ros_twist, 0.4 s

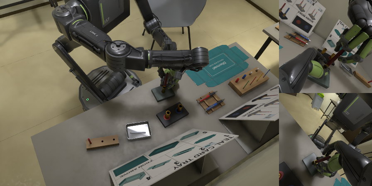R 484 -85 882, 0 0 -100, -100 7 0, 24, tips 14 27 124, 24 66 125, 6 66 125, -10 40 66, -21 39 59. L 483 -79 808, 1 -95 -31, -100 0 0, 6, tips 15 -32 124, 15 -62 125, 7 -43 74, -10 -40 66, -21 -40 59. Base. Camera 714 -633 1640, -31 45 -84, 80 60 3

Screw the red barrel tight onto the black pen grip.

right_twist: {linear: {x: 0.000, y: 0.000, z: 0.000}, angular: {x: 0.00, y: 0.00, z: 0.00}}
right_gripper: {position: 0.015}
right_thumb: {thumb_x: 0.003, thumb_y: 0.011, thumb_z: 0.000}
right_index: {index_x: 0.000, index_y: -0.012, index_z: -0.001}
right_middle: {middle_x: 0.000, middle_y: -0.013, middle_z: 0.000}
right_ring: {ring_x: 0.000, ring_y: 0.000, ring_z: 0.000}
right_little: {little_x: 0.000, little_y: 0.000, little_z: 0.000}
left_twist: {linear: {x: 0.000, y: 0.000, z: 0.000}, angular: {x: 0.00, y: 0.00, z: 0.00}}
left_gripper: {position: 0.000}
left_thumb: {thumb_x: 0.000, thumb_y: -0.013, thumb_z: 0.000}
left_index: {index_x: 0.002, index_y: 0.009, index_z: 0.000}
left_middle: {middle_x: 0.000, middle_y: 0.000, middle_z: 0.000}
left_ring: {ring_x: 0.000, ring_y: 0.000, ring_z: 0.000}
left_little: {little_x: -0.001, little_y: 0.003, little_z: 0.002}
cmd_vel: {linear: {x: 0.000, y: 0.000}, angular: {z: 0.000}}
